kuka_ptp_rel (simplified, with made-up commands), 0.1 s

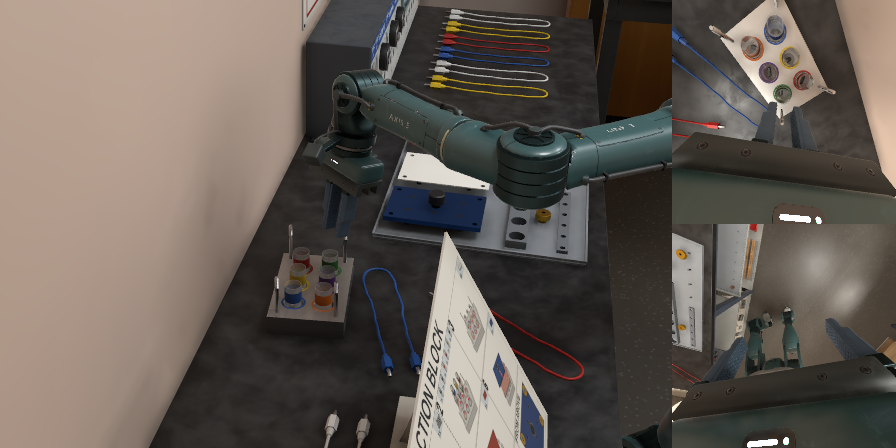R joints 106 40 -69 106 -68 116 -107, 382 -165 327, 0 0 -100, 0 -100 0, 110. L joints 96 97 -97 79 80 -89 90, 300 685 109, -4 16 -99, 95 30 1, 21. Torso joints 407. Base. Camera -882 1143 889, 79 -31 -52, -35 -94 2

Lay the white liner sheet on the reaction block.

L: PTP_REL {A1 0.17, A2 -1.21, A3 0.93, A4 1.24, A5 0.81, A6 -1.45, A7 0.10}
L: GRIP(60.7)
